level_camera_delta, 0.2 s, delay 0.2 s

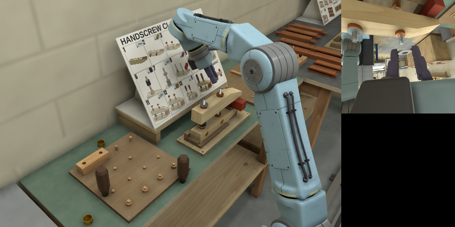R 139 469 871, 49 86 -11, 21 1 98, 25. Base. Camera 665, 0 57 82, 100 0 0

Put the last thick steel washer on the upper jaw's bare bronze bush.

R507508511501498500475
